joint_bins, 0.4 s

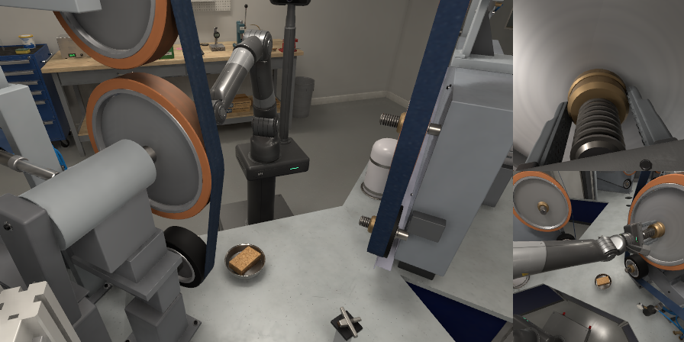R joints 32 17 -5 95 14 -23 45, 656 -473 571, 74 -68 -1, -38 -40 -83, 61. Camera 1357 -453 938, -80 25 -55, 29 96 1

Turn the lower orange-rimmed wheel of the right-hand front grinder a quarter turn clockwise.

128 128 128 128 128 128 128 185
